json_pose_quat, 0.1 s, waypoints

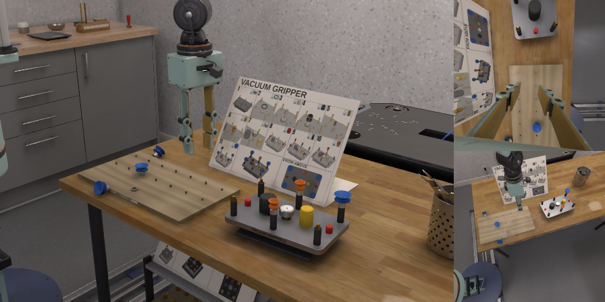R 633 392 161, 2 1 -100, -16 -99 -1, 52. Base. Camera 1532 -524 650, -61 70 -37, 75 66 0
{"arm": {"position": [0.633, 0.392, 0.161], "rotation": [0.004, -0.997, 0.080, -0.009], "gripper": 0.052}, "base": [0.000, 0.000, 0.000]}

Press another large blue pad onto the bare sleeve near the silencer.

{"arm": {"position": [0.603, 0.388, 0.159], "rotation": [0.001, -0.997, 0.078, 0.000]}}
